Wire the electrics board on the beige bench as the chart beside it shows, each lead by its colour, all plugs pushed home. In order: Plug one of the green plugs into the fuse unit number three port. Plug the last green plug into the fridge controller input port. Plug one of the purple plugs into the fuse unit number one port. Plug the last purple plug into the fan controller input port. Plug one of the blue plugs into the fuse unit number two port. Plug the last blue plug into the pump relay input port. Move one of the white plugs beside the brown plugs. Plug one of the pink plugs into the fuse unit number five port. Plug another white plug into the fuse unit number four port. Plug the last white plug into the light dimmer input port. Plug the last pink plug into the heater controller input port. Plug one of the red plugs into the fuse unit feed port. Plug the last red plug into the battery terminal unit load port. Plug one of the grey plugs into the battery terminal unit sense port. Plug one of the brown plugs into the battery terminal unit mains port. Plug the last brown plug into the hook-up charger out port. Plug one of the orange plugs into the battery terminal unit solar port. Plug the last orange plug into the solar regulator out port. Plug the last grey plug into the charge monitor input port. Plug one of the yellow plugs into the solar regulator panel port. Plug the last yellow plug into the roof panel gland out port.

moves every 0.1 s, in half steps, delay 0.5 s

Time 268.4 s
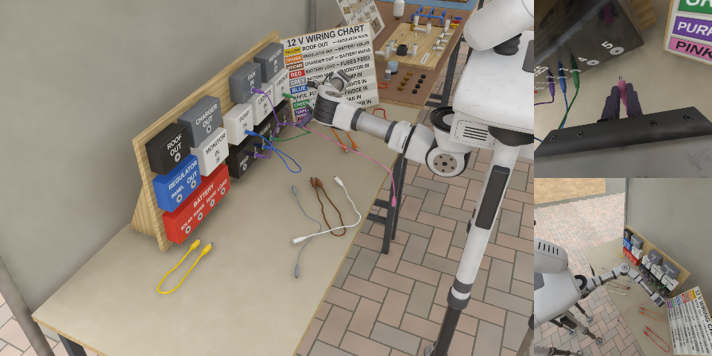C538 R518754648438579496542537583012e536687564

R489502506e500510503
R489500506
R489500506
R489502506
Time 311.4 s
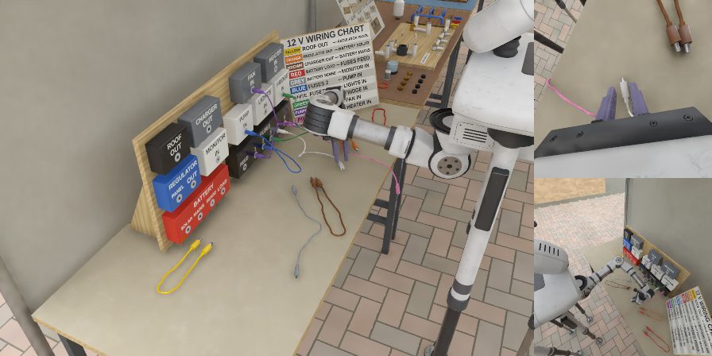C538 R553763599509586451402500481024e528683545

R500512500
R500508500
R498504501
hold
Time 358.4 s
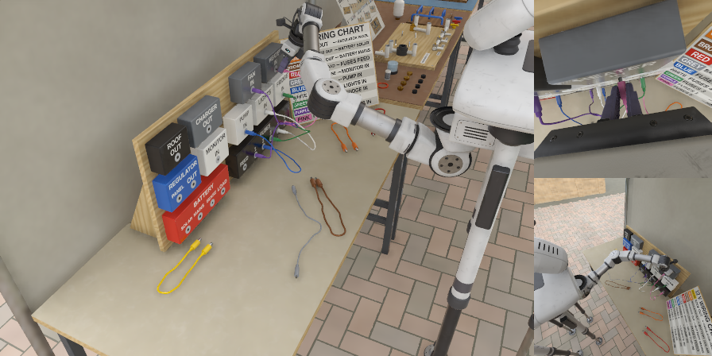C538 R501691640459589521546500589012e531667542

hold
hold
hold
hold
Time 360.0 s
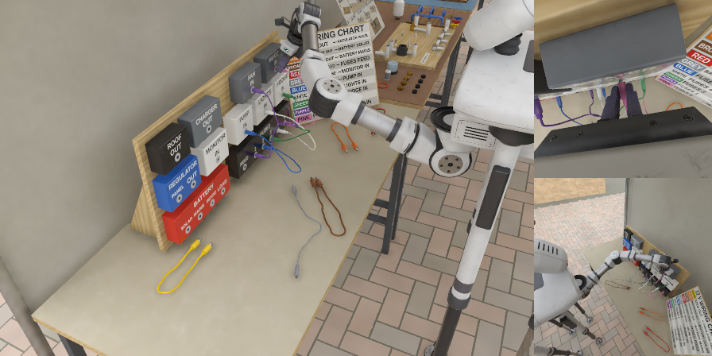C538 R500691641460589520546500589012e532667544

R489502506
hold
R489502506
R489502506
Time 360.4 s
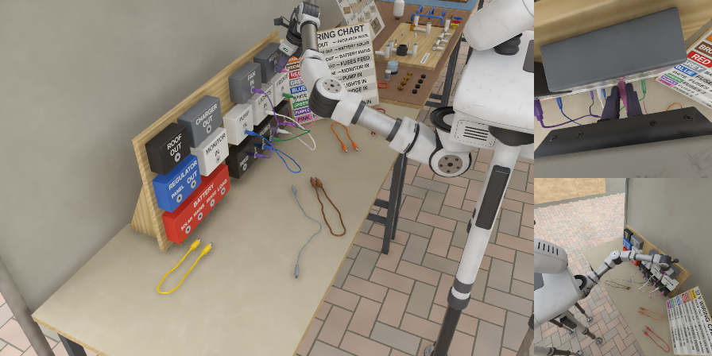C538 R499691641460589520545500589012e532667544

R488502507
hold
hold
R488502507
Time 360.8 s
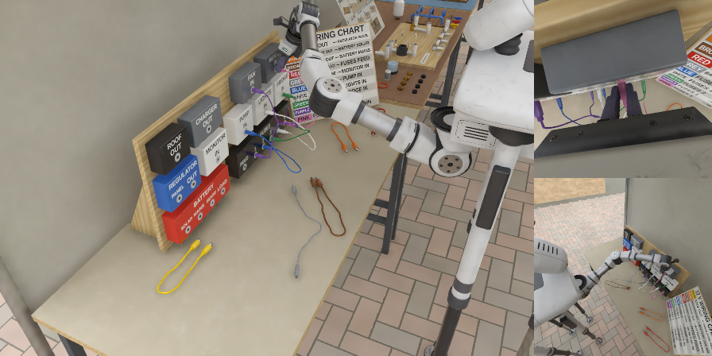C538 R499691641460590520546500589012e532667545

hold
hold
hold
R491504504
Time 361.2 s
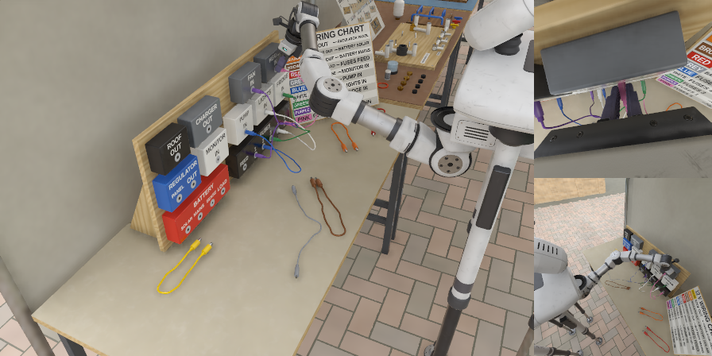C538 R499691641461590520546500589012e532667545

R497504502
R500504500
R503504498
R508502497
hold
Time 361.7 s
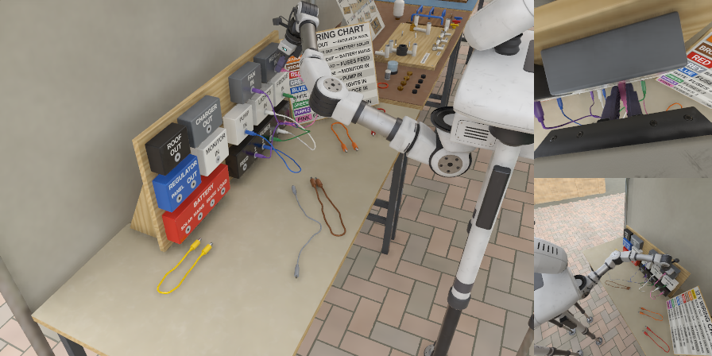C538 R499691641461590520545500589012e532667545

R505502496
R503502498
hold
hold
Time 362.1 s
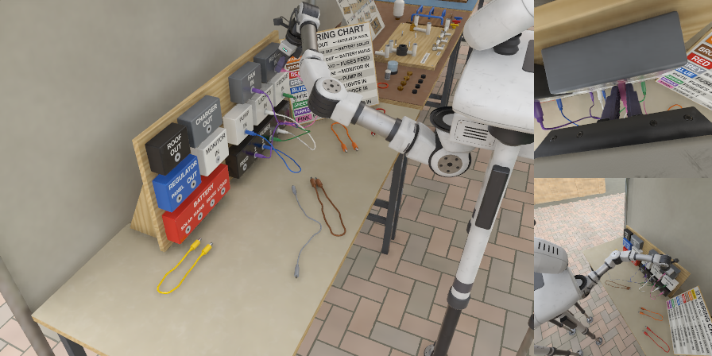C538 R499691641459589521546500589012e531667543

R502502499
hold
hold
hold
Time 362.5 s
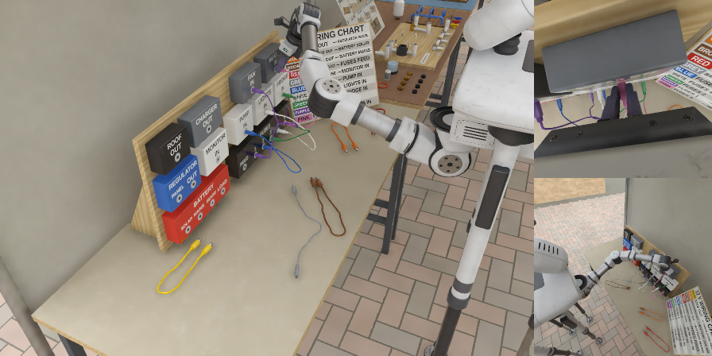C538 R499691641459588521546500589012e531667543

hold
R502502499499500498516
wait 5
R502498499
R512484493
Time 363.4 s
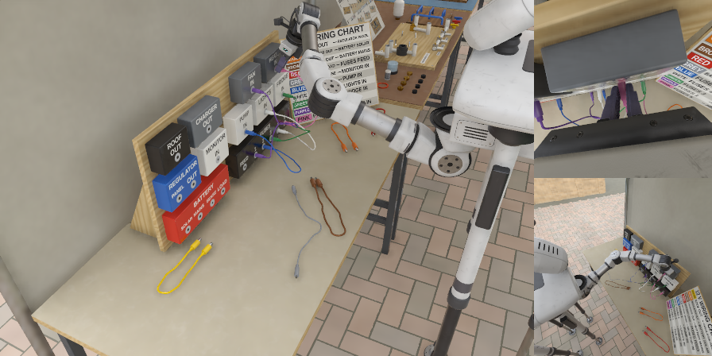C538 R499691641459589521546500589017e532667543

R526470488
R544456482
R559452476500500500505
R571456472499500498500
R575466474499498498500
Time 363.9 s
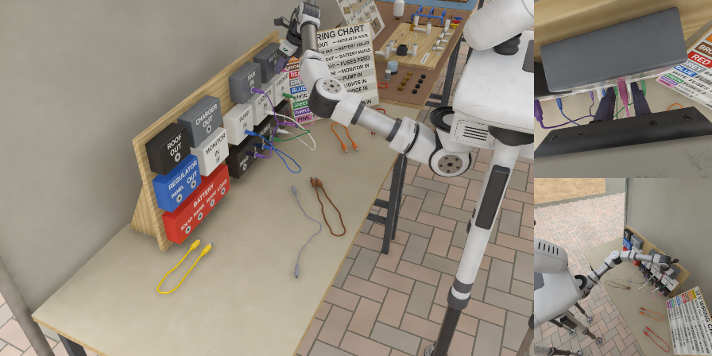C538 R500691641460589521546500589028e532667543

R577476482499492498500
R574486489498484497505
R570500500498474497497
R564510505499468496500
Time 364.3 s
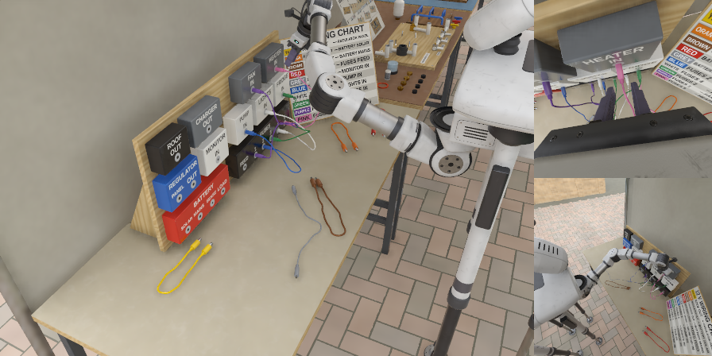C538 R512681635460589521546500589028e533661539

R560516507499468496500e516498541
R558516507499468496500
R558516507499468496500
R559516506499468496500
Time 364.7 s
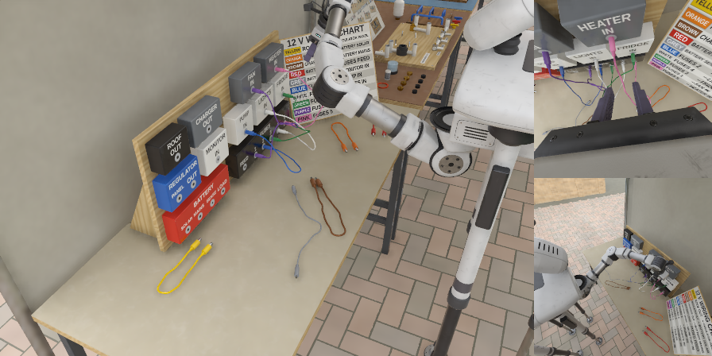C538 R526677632459590517538500593033e535657539

R559518506499468496500
R560516507499468496500
R560514507499468496500
R562516506499468496500e528488534
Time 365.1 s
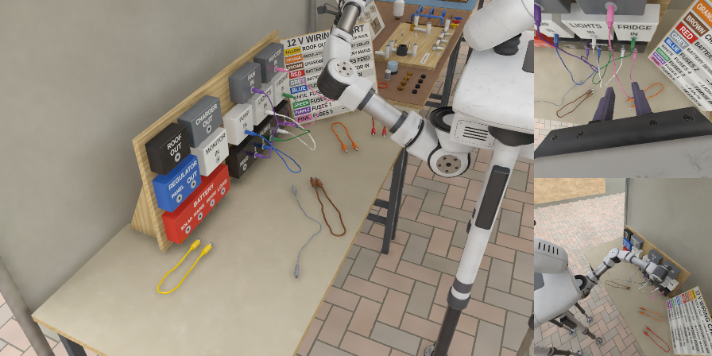C538 R539680634459591506514500599030e539655547

R559520506500466497500
R554526509500466497500e526494531
R545542516499468498500
R536552521500468500500
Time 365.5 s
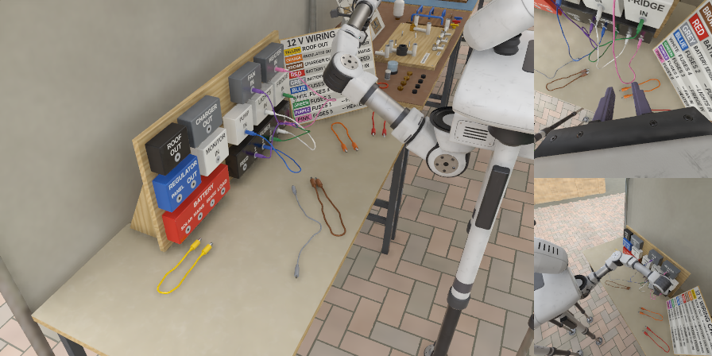C538 R552684635461592496490500599030e543654555

R533560520500468503500
R533560520500468503500
R533558520498468501500
R531558522498468501500
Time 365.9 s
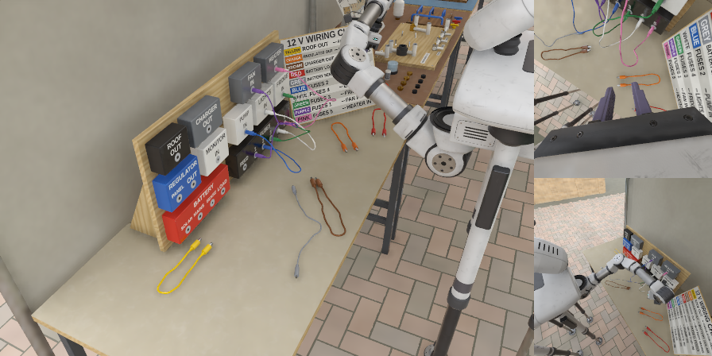C538 R564689637465593486465501594030e549653563

R531558522498468501500
R533560520500468500500
R533560520500468500500
R533558520498468501500e527522532
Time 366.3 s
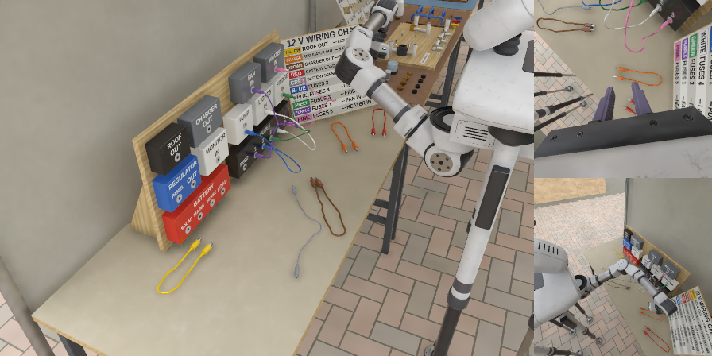C538 R572701641468592478444501583030e553657572

R533558520498468501500e531514532
R533558520500468503500
R530562520498468501500
R528570517498470501500e520538527
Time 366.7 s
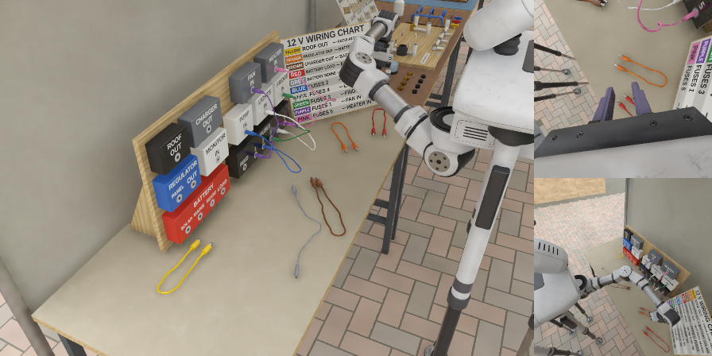C538 R579714646474592469425501566030e557665580

R521578514498474501500e521526522
R515582514498478501500
R511582512498480501500
R508582511497482500500
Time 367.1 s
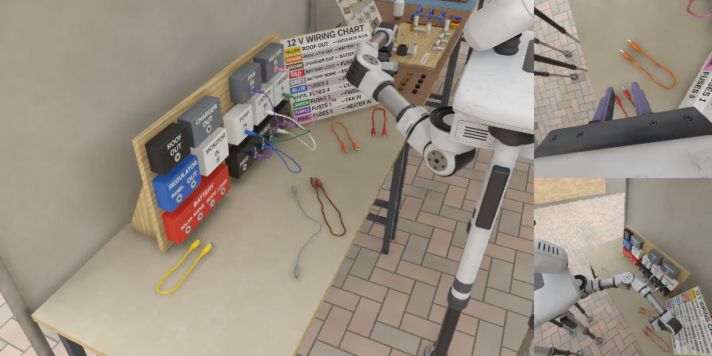C538 R586727650481591462411501546030e564670587

R507566510497486500500
R505544506500490500500
R502522503
hold
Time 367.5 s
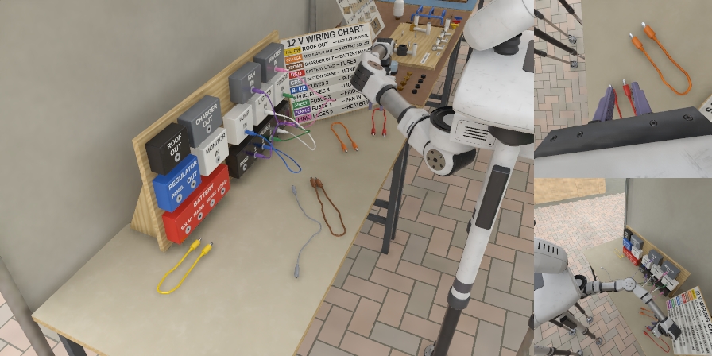C538 R590744653488590457404500528030e568678593

hold
hold
R498502501
R498506501
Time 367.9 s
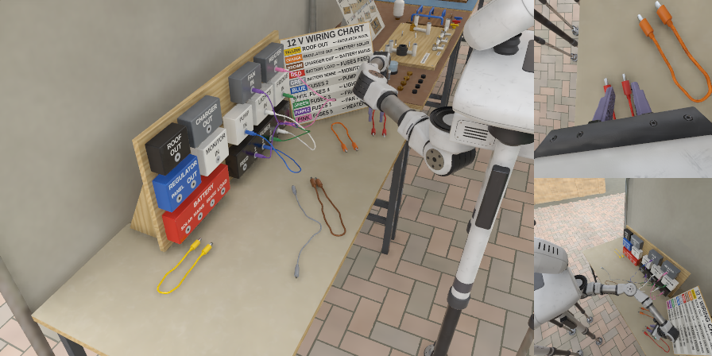C538 R591756655492589455402501519030e571687596

R499510498
R499512498
R499512498
R499510498
R499510498
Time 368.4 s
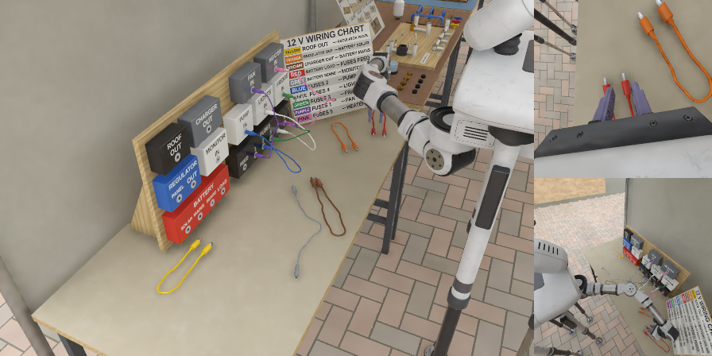C538 R591757655492589455402501519030e571687596

R497512500500498503500
R497512500
R497512500500500500500
R499512498
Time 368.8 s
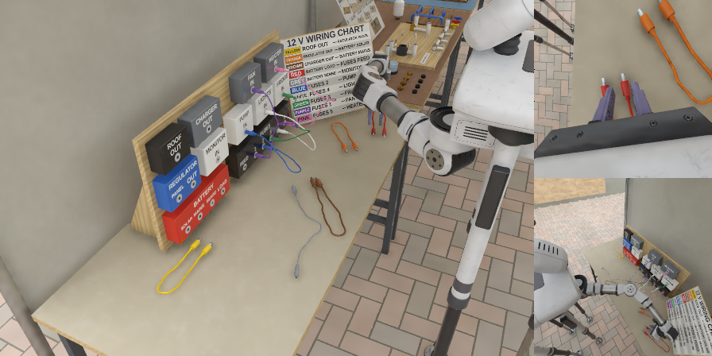C538 R591760655492589455402501519030e571689596

R499512498
R500510500
R500510500
R502510499
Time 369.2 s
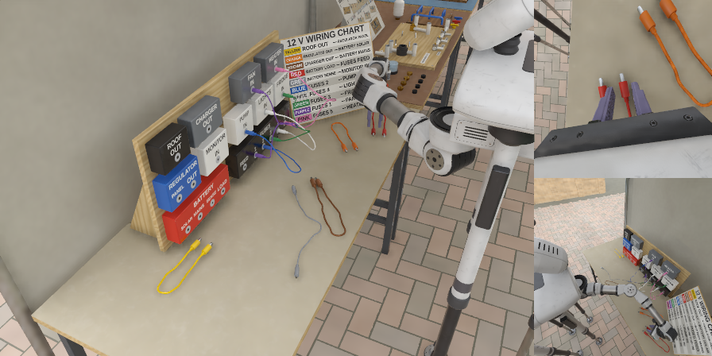C538 R591762654491589455402500518030e571690596

R500510500
R500508500
R500506500
hold
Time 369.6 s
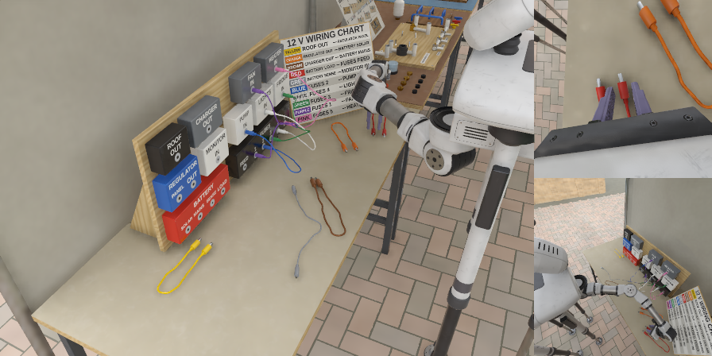C538 R590764654492589455402500519030e570691596

R500502500
R500502500
R500504500
hold
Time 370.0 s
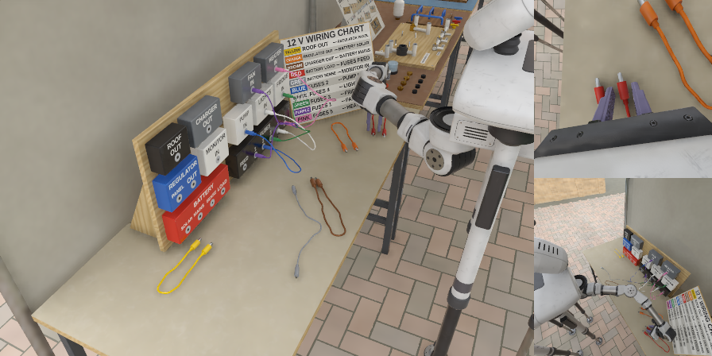C538 R591766654492589455402500519030e571692596

R500502500
hold
R499502498
R500502500
